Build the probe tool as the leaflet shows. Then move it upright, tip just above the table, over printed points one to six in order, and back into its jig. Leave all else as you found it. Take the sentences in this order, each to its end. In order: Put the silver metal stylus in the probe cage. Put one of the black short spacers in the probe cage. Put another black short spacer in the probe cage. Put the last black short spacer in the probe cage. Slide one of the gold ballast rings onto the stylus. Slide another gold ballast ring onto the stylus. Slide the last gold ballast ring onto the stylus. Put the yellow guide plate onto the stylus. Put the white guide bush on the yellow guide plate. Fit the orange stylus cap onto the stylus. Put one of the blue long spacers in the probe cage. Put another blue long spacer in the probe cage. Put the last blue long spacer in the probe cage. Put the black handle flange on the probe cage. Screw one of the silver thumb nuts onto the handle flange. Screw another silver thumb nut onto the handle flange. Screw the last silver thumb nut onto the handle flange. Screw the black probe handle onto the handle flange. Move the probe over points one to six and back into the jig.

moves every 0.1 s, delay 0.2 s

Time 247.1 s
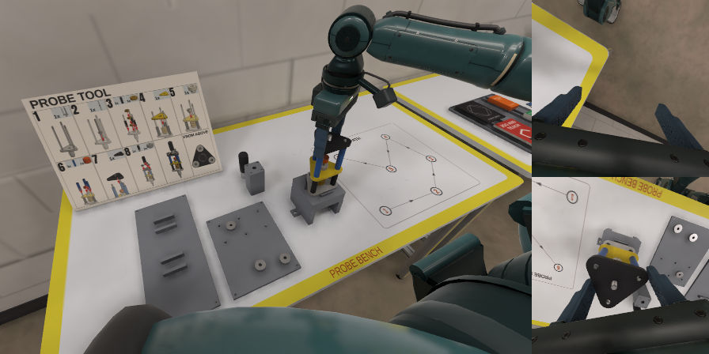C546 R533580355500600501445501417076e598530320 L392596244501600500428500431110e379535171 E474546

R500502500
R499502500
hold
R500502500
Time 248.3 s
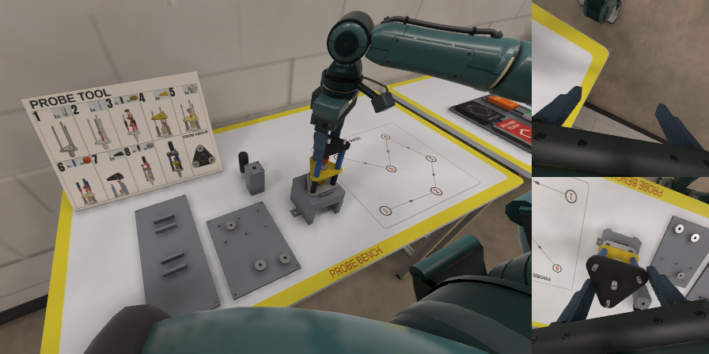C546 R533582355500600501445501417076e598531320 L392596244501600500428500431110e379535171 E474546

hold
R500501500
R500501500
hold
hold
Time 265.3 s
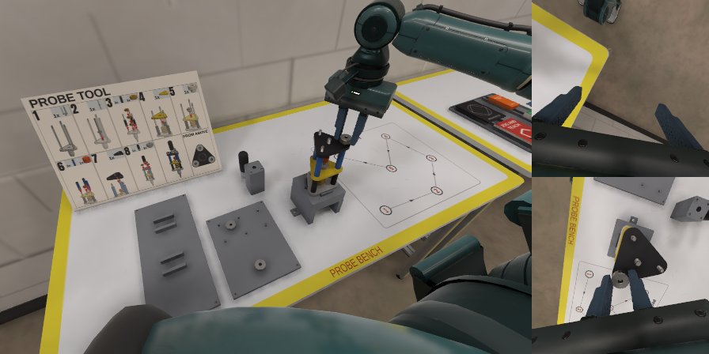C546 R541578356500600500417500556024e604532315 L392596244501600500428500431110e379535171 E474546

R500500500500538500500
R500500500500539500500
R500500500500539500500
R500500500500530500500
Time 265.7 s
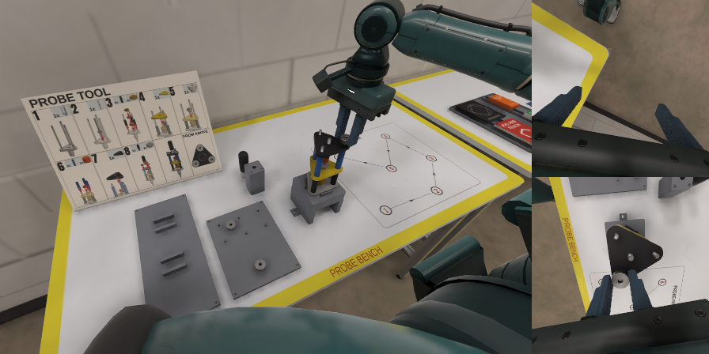C546 R541578356500600500450500586024e604532315 L392596244501600500428500431110e379535171 E474546

R500500500500515500500
hold
hold
R500500500500500500514
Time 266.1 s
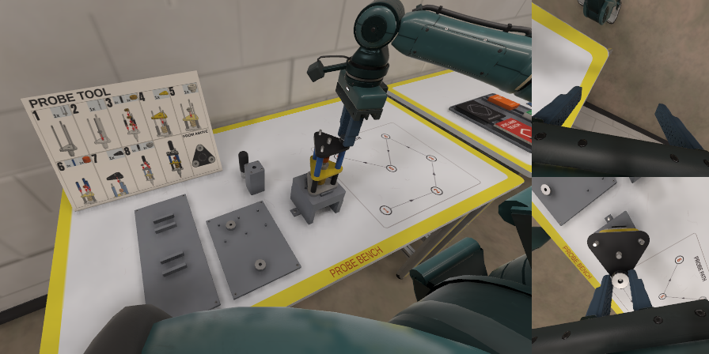C546 R541578357500600500489500599024e604532315 L392596244501600500428500431110e379535171 E474546

hold
hold
hold
hold
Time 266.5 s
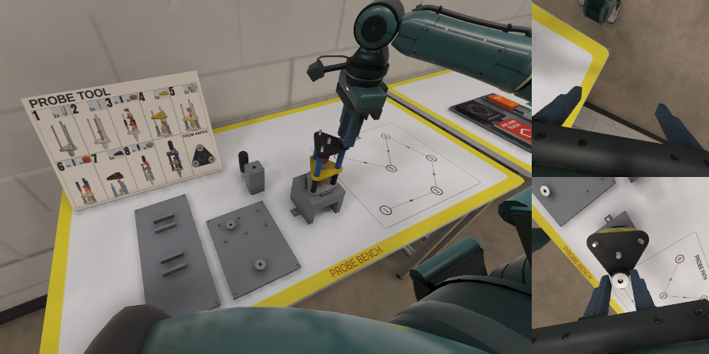C546 R541578357500600500490500600033e604532315 L392596244501600500428500431110e379535171 E474546

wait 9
R500500500500493500500
R500500500500481500500
R500500500500472500500
R500500500500469500500
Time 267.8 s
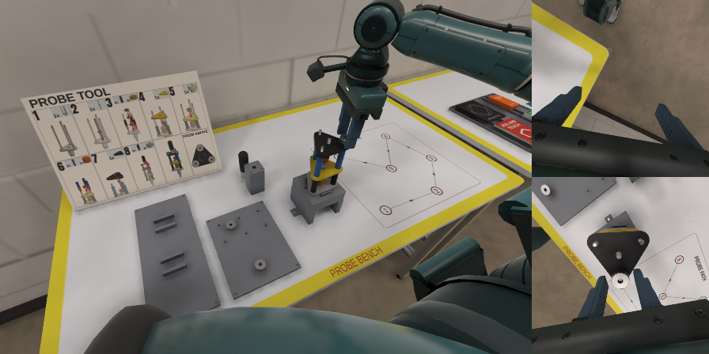C546 R541578357500600500486500599038e604532315 L392596244501600500428500431110e379535171 E474546

R500500500500469500500
R501500500500469500500
R501500500500469500500
R500500500500469500500
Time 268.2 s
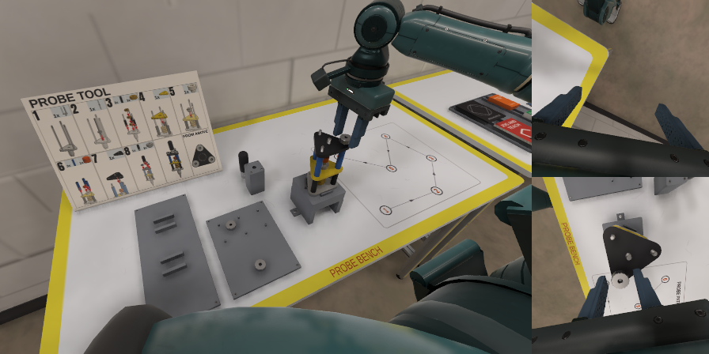C546 R541578357500600500445500584038e604533315 L392596244501600500428500431110e379535171 E474546

R500500500500469500500
R500500500500469500500
R500500500500469500500
R500500500500469500500
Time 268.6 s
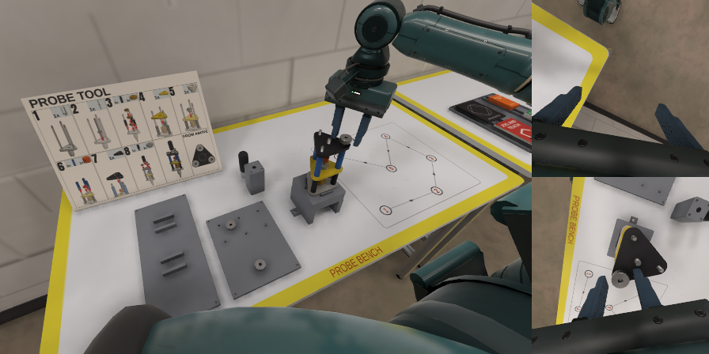C546 R541578356500600500414500550038e604533315 L392596244501600500428500431110e379535171 E474546

R499501499500469500500
R499501499500469499500
R500500500500468499500
R500500501499468500500
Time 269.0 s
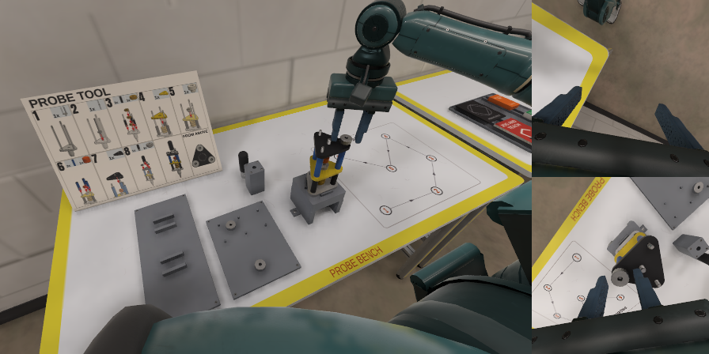C546 R542578356500600501401500512038e604534315 L392596244501600500428500431110e379535171 E474546

R500500500499469500500
R500500500500469500500
R500499500501469500500
R500500500500469500500
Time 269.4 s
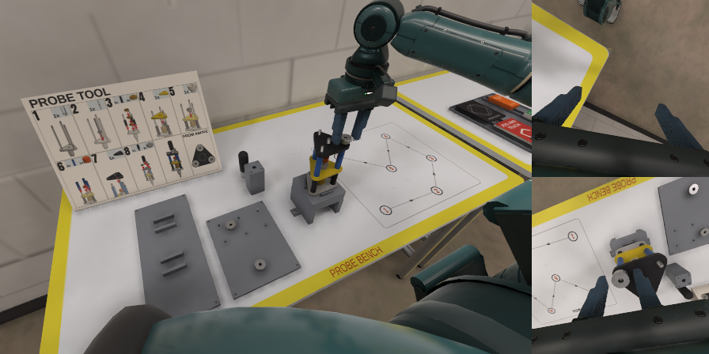C546 R542578356500600500408500461038e603534316 L392596244501600500428500431110e379535171 E474546

R500500499500469500500
R500500500500469500500
R500500500500469500500
R500500500500469500500
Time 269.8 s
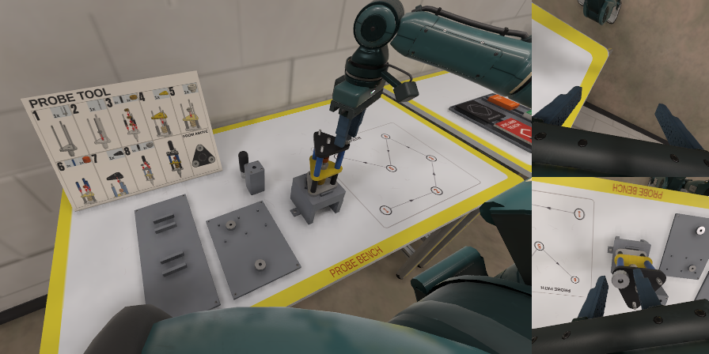C546 R542578356500600500436500423038e603534316 L392596244501600500428500431110e379535171 E474546

R500500500500469500500
R500500500500469500500
R500500501500469500500
R500500500500476500500
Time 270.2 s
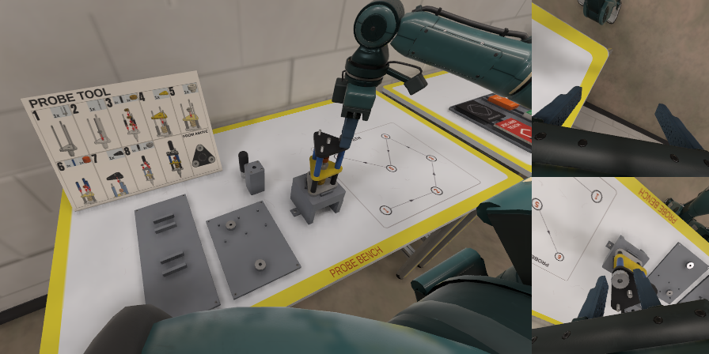C546 R542578357500600500477500403038e603535316 L392596244501600500428500431110e379535171 E474546

R500500500500488500500
hold
R500500500
R500500499
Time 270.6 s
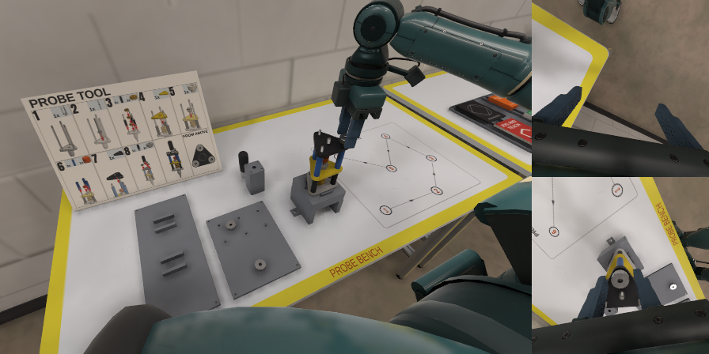C546 R542578357500600500510500400038e603535316 L392596244501600500428500431110e379535171 E474546

hold
hold
hold
R500500500500500500494
hold
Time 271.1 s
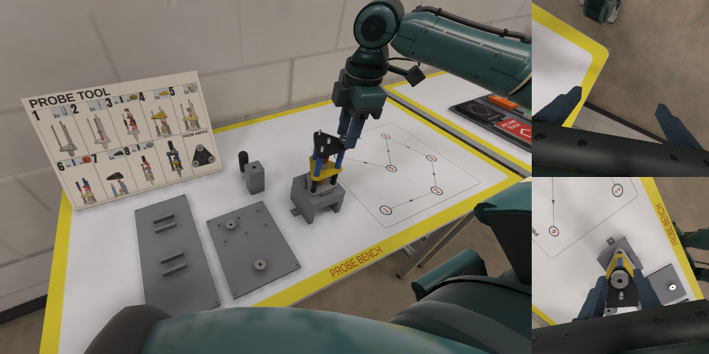C546 R542578357500600500510500401038e603535316 L392596244501600500428500431110e379535171 E474546

R500500500500500500494
R500500500500500500494
R500500500500500500494
R500500500500500500494
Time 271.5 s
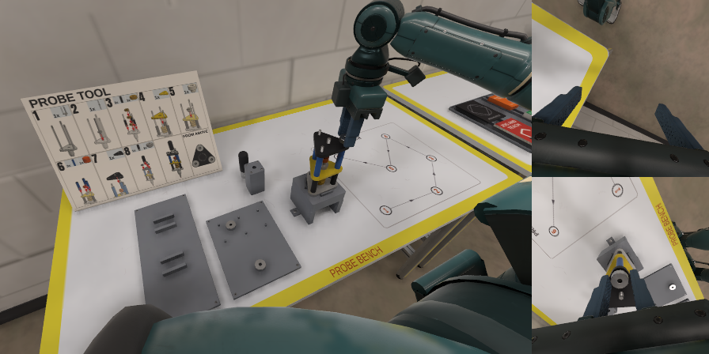C546 R542577357500600500510500401027e603535316 L392596244501600500428500431110e379535171 E474546

hold
hold
R500500500500500500494
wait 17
R500500500500509500500
R500500500500525500500
R500500500500536500500
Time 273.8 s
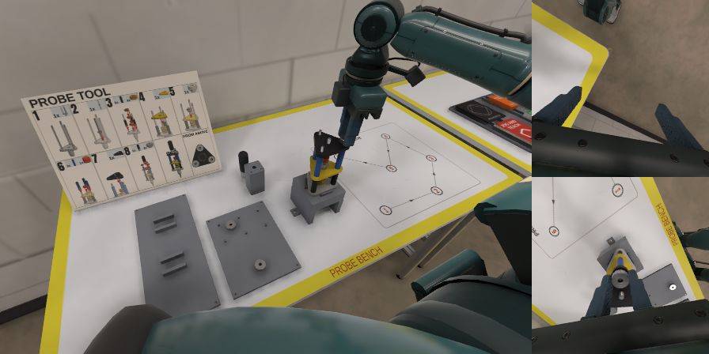C546 R542578357500600500509500400025e603535316 L392596244501600500428500431110e379535171 E474546

R500500500500540500500
R500500500500540500500
R500500500500540500500
R500500500500540500500
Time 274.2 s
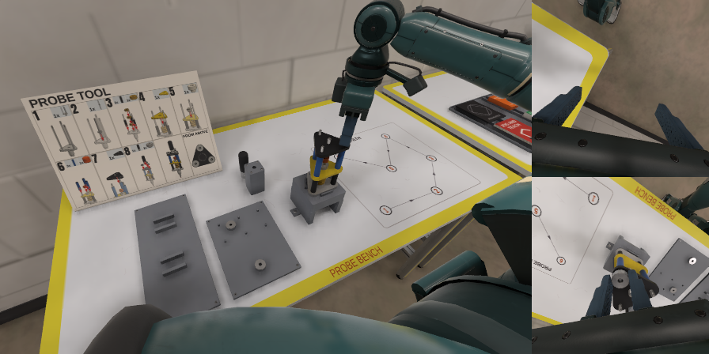C546 R542578357500600500458500409025e603535316 L392596244501600500428500431110e379535171 E474546

R500500500500540500500
R500500500500540500500
R500500500500541500500
R500500500500541500500
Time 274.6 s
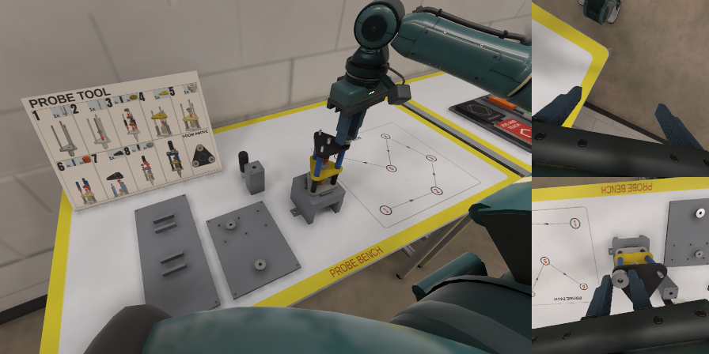C546 R542578356500600500414500449025e603536316 L392596244501600500428500431110e379535171 E474546

R500500500500540500500
R500500500500540500500
R500500500500540500500
R500500500500540500500
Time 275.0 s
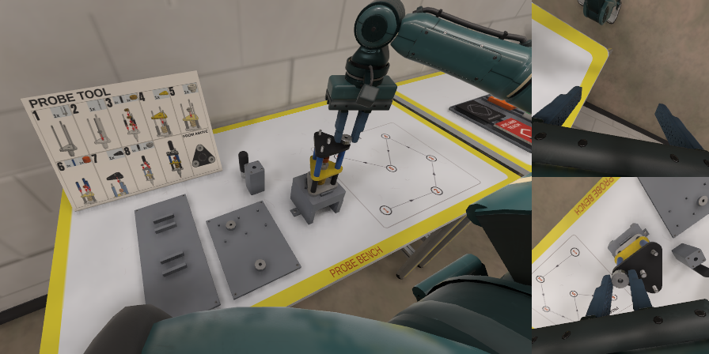C546 R542578356500600500400500506025e603536316 L392596244501600500428500431110e379535171 E474546

R500500500500540500500
R500500500500540500500
R500500500500540500500
R500500500500540500500
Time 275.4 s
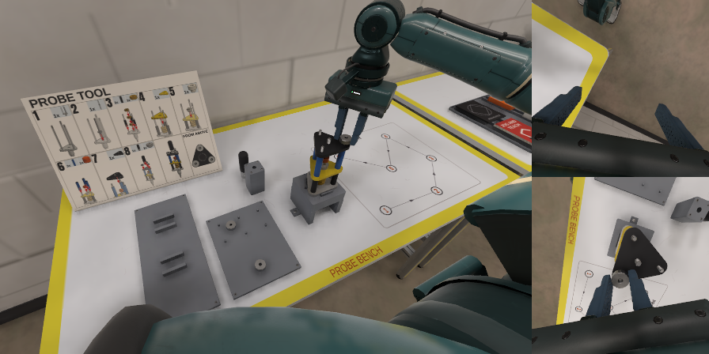C546 R541578356500600500421500561025e603537316 L392596244501600500428500431110e379535171 E474546

R500500500500540500500
R500500500500540500500
R500500500500531500500
R500500500500516500500
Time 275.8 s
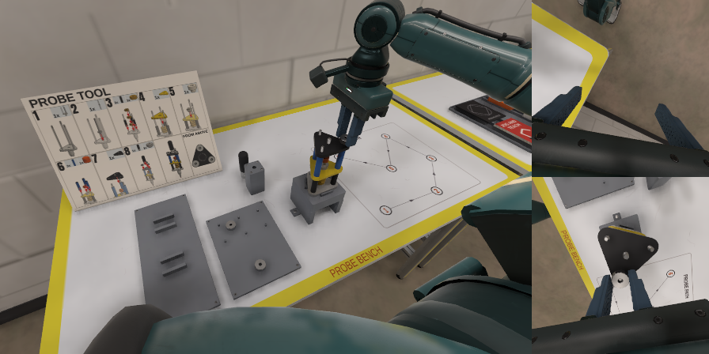C546 R541578357500600500469500595025e603537316 L392596244501600500428500431110e379535171 E474546

hold
hold
R500500500500500500514
hold
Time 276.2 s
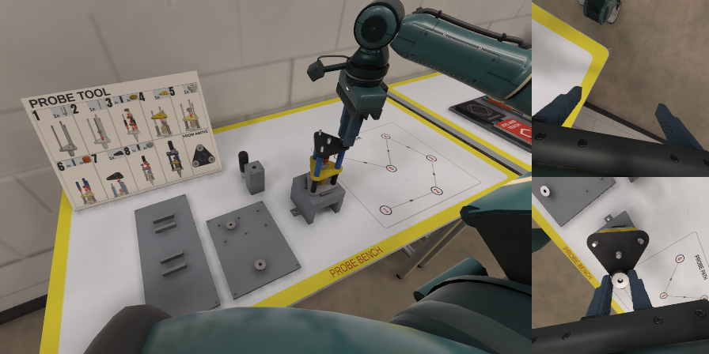C546 R541578357500600500490500600025e603537316 L392596244501600500428500431110e379535171 E474546

hold
hold
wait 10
R500500500500493500500
R500500500500481500500
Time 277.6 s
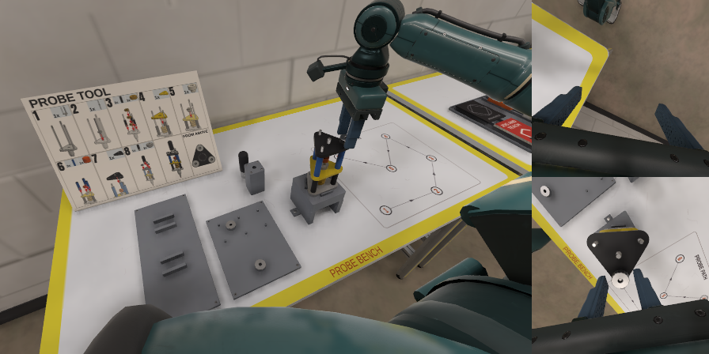C546 R541578357500600500490500600039e603537316 L392596244501600500428500431110e379535171 E474546

R500500500500472500500
R500500500500469500500
R500500500500469500500
R500500500500469500500
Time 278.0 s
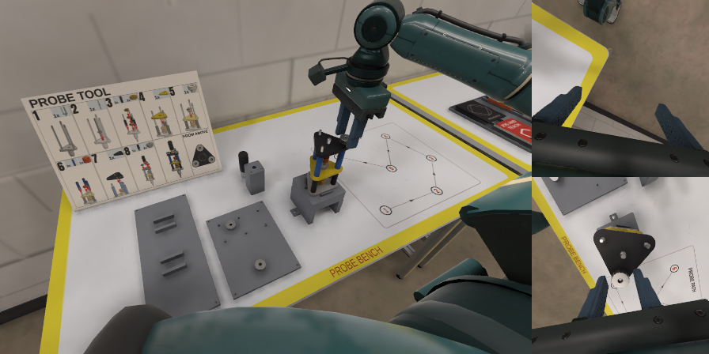C546 R541578357500600500467500594039e603537316 L392596244501600500428500431110e379535171 E474546

R500500500500469500500
R500500500500469500500
R500500500500469500500
R500500500500469500500
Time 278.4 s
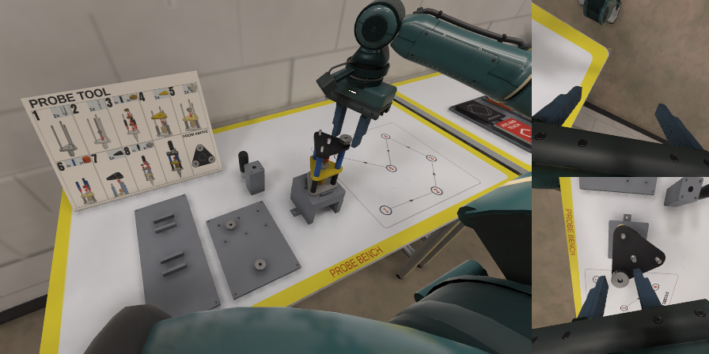C546 R541578356500600500428500569039e603538316 L392596244501600500428500431110e379535171 E474546

R500500500500469500500
R500500500500469500500
R500501499500469500500
R500501499500468499500
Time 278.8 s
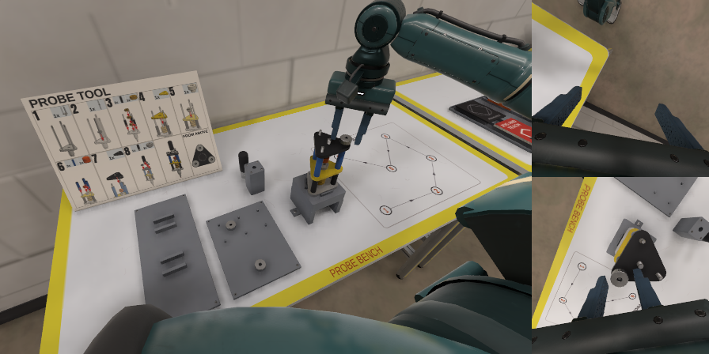C546 R541577356500600501405500530038e603538316 L392596244501600500428500431110e379535171 E474546

R500501497499468499500
R500498502501513501500
hold
hold
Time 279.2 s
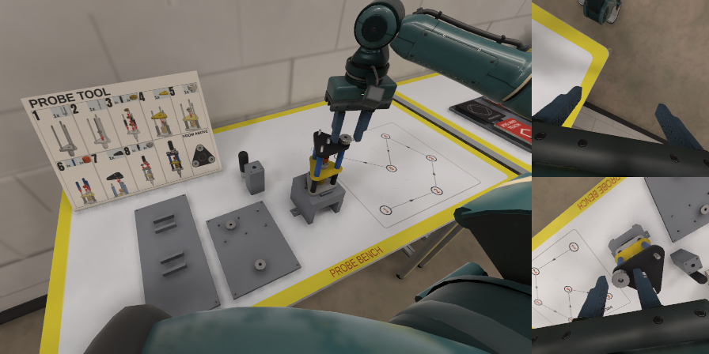C546 R542578356500600501401500483039e603538316 L392596244501600500428500431110e379535171 E474546

hold
hold
R500500500500502500520
R500500500500503500500
R500500500500504500500
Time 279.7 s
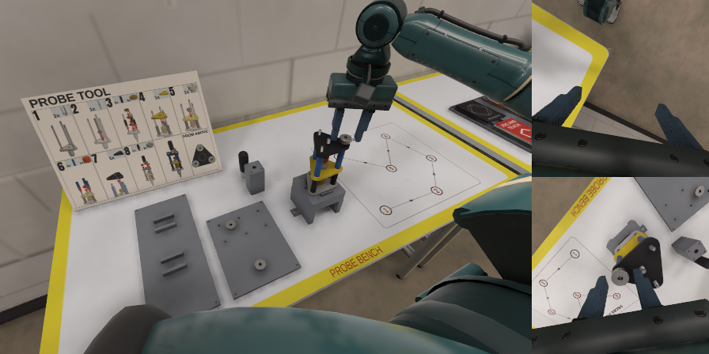C546 R542577357499600502400499507039e603539316 L392596244501600500428500431110e379535171 E474546

R500501500500504500500
R499502501500504500500
R499502501500504500500
R499502501500505500500
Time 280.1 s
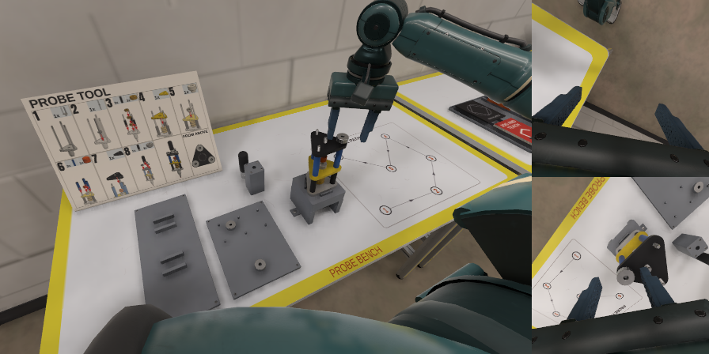C546 R542577357499600502401499511058e603539316 L392596244501600500428500431110e379535171 E474546

R498502502500505500500
R498502502500504500500
hold
hold
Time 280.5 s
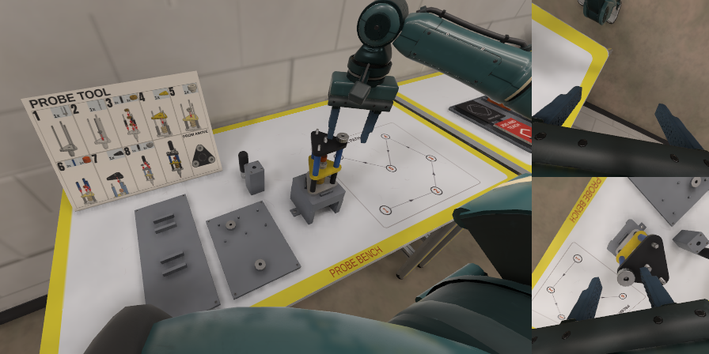C546 R542577357499600502401499517058e603539316 L392596244501600500428500431110e379535171 E474546

R500501501500500500500
hold
hold
hold
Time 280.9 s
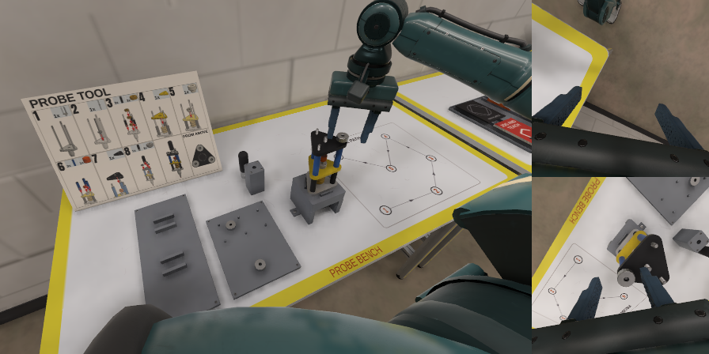C546 R542577357499600501402499519058e603539316 L392596244501600500428500431110e379535171 E474546

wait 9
R499500501
hold
R499499501
hold
hold
hold
R500500500500498500500
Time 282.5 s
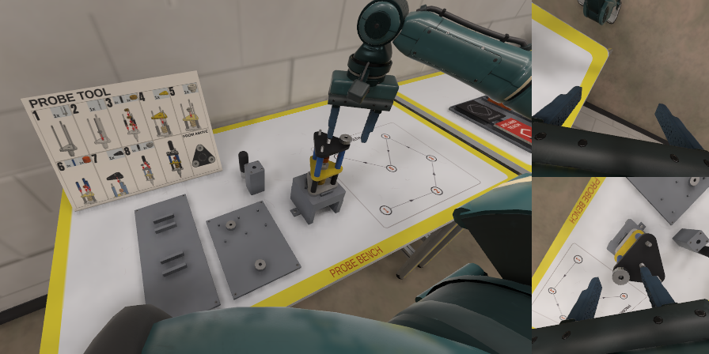C546 R542577357499600501402499519059e603538316 L392596244501600500428500431110e379535171 E474546

R500500499500488500500
R499500499500478500500
R499500499500473500500
R499500499500472500500
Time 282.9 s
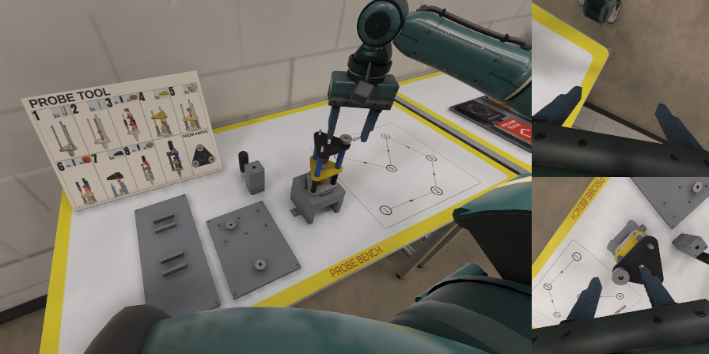C546 R542577357499600501400499508059e603539316 L392596244501600500428500431110e379535171 E474546

R500500499500472500500
R500500499500473500500
R500500500500473500500
R500501500500472500500
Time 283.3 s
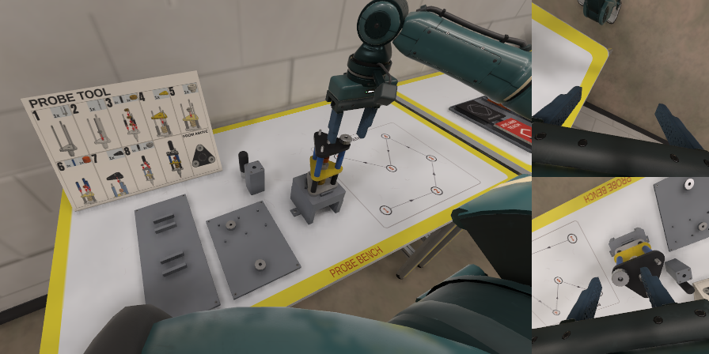C546 R542576356499600501406499467059e603539316 L392596244501600500428500431110e379535171 E474546

R500501500500472500500
R500500500500472500500
R500500500500473500500
R499500500500473500500
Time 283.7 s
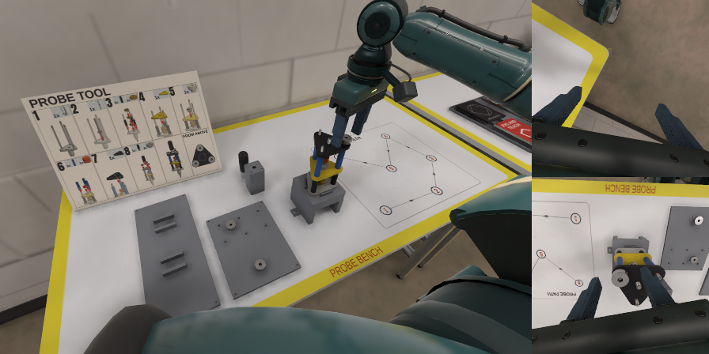C546 R542577356498600500427499431059e603539316 L392596244501600500428500431110e379535171 E474546

R499500500500472500500
R500500500500472500500
R500500500500472500500
R500500500500472500500
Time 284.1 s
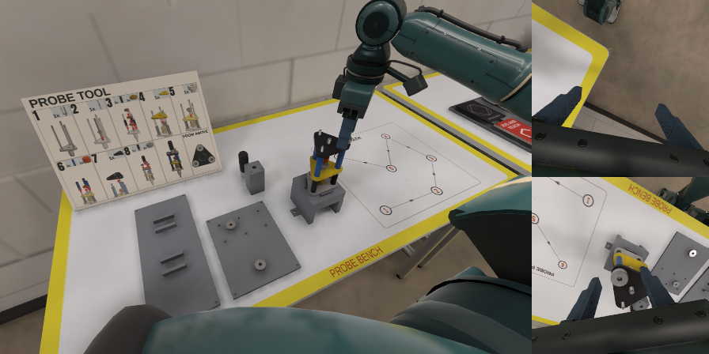C546 R542577357498600500461499408059e602540316 L392596244501600500428500431110e379535171 E474546

R500500500500473500500
R500500500500475500500
R500500500501484500500
R500500500501494500500
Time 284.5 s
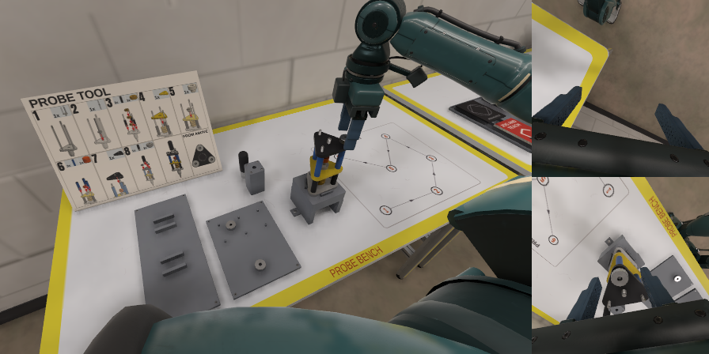C546 R542577357498600499496499400059e602540316 L392596244501600500428500431110e379535171 E474546

hold
hold
R501500500
hold
hold
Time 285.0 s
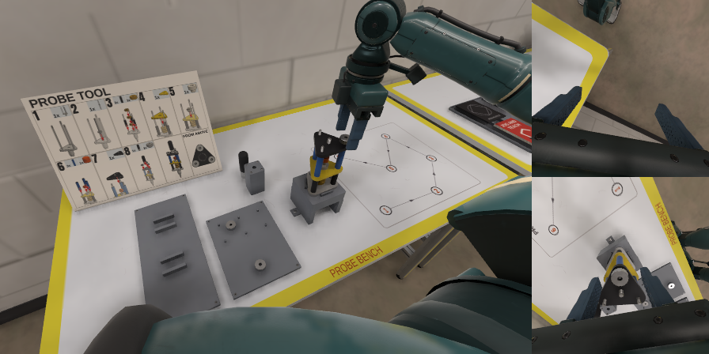C546 R542577357498600499511500401059e602540316 L392596244501600500428500431110e379535171 E474546

hold
R500500500500500500494
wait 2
R500500500500500500494
hold
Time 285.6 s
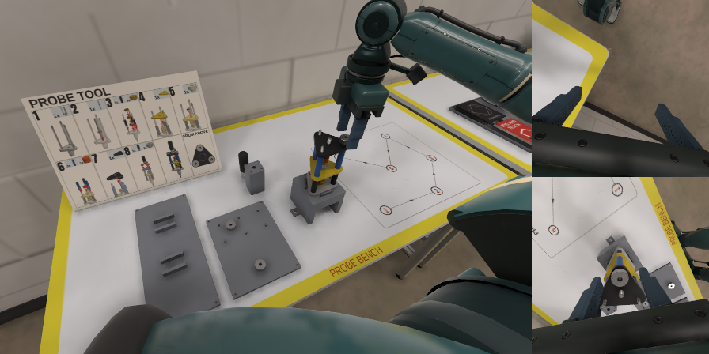C546 R542577357498600499511500401053e602540316 L392596244501600500428500431110e379535171 E474546

R500500500500500500494
hold
R500500500500500500494
hold
